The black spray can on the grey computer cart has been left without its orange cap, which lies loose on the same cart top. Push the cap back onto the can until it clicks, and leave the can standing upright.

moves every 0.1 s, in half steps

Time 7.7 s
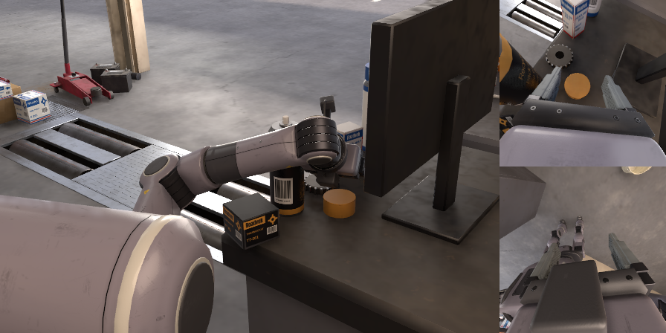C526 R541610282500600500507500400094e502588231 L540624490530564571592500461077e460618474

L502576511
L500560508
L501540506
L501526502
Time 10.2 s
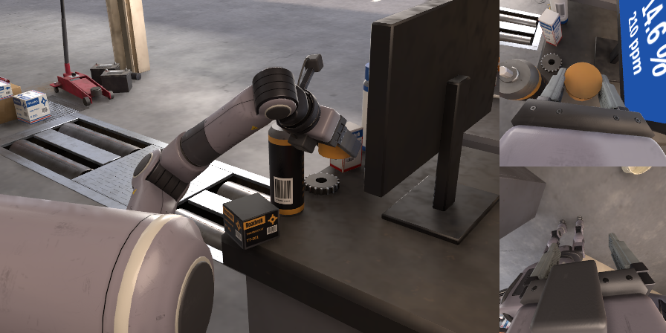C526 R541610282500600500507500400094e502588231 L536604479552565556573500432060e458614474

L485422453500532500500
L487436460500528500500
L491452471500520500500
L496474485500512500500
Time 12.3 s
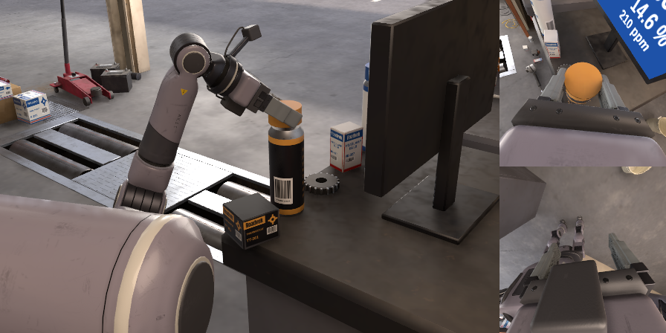C526 R541610282500600500507500400094e502588231 L516595495575561525532500405060e446628476

L502516500
L502516500
L502518500
L504522501
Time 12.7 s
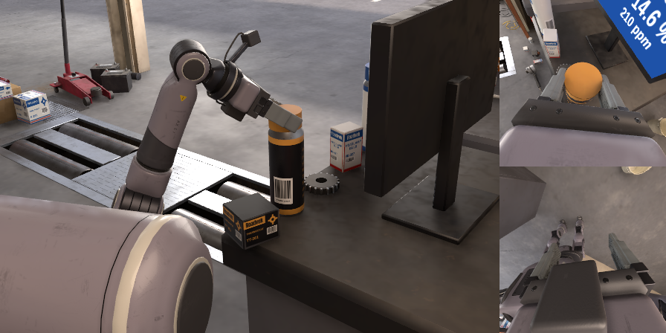C526 R541610281500600500507500400094e502588231 L516597494576559526532500405060e444630476

hold
R501500504
hold
hold
L501510504
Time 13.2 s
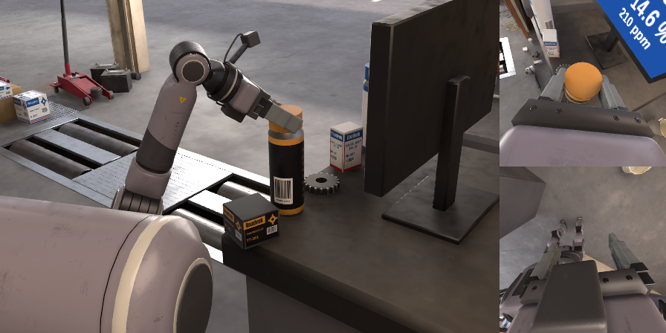C526 R541610281500600500507500400094e502588231 L516597494577559526532500405060e444631476

L499502504
L499500504
hold
hold
hold
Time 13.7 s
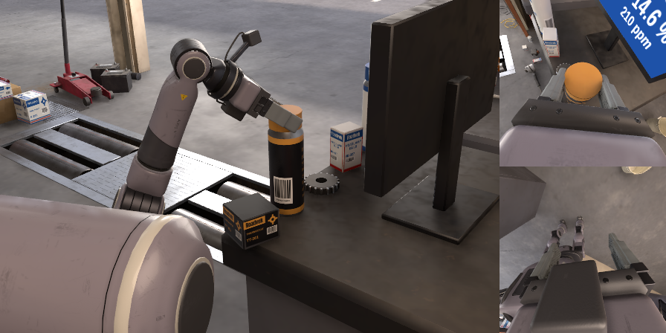C526 R541610282500600500507500400094e502588231 L516597494576560525532499405060e445630476

L500500502500500502500
L500498502
hold
hold
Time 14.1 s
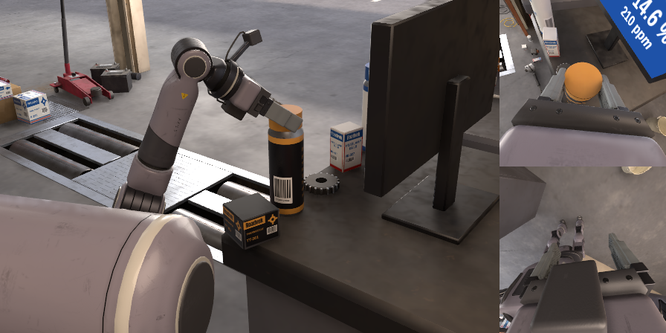C526 R541610282500600500507500400094e502588231 L516597495575561525532499405060e445629476

hold
L499498498500500500524
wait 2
L500498500
hold
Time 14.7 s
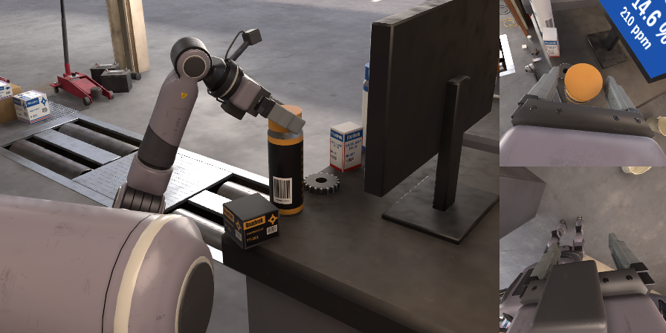C526 R541610282500600500507500400094e502588231 L516597495575561525532499405084e445629476

hold
L490496498502500499500
L475484492503500495500
L456470485503500486500
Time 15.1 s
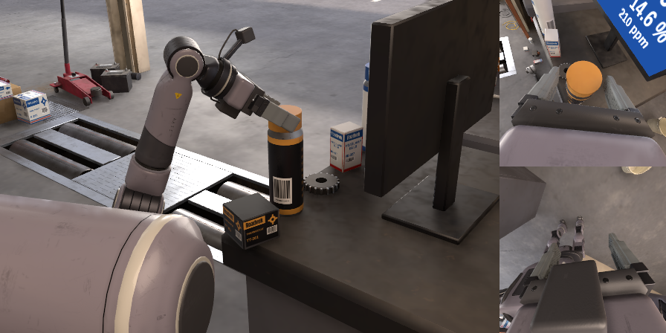C526 R541610282500600500507500400094e502588231 L513596494576559526532500405084e445630476

L439460479505500481500
L428458476508500477500e478520499
L424462473509500473500e472524495
L430470477508500475500e470524495
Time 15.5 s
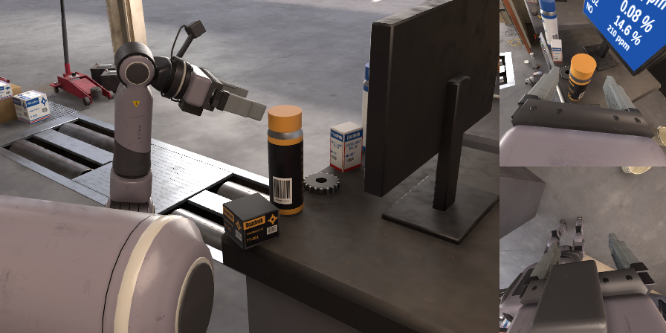C526 R541610282500600500507500400094e502588231 L497586488586542529532499405084e441634475

L443476482507500479500e479518495
L464486487505500487500e486512497
L483492494e492504498
hold
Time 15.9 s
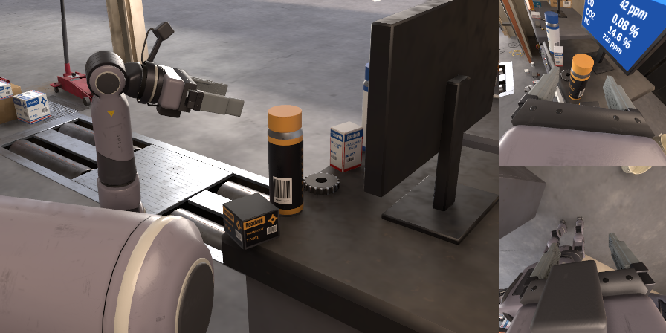C526 R541610282500600500507500400094e502588231 L490584486589534530532500405084e437637474

L502500500
hold
hold
hold
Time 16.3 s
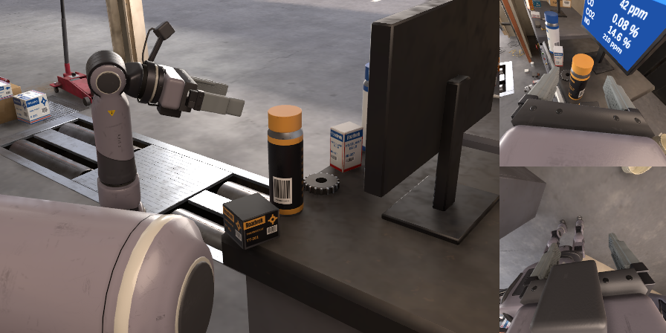C526 R541610282500600500507500400094e502588231 L491584486589534530532500405084e437637474

hold
hold
hold
hold
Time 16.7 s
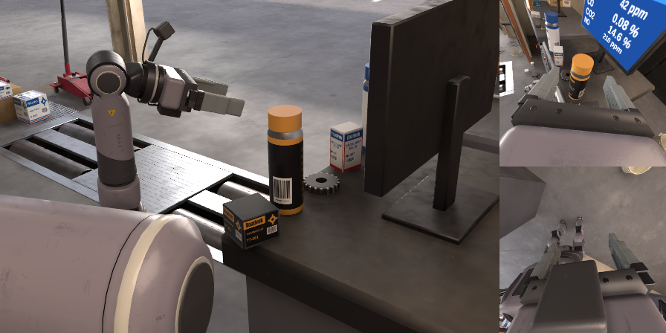C526 R541610282500600500507500400094e502588231 L491584486589534530532500405084e437637474

done
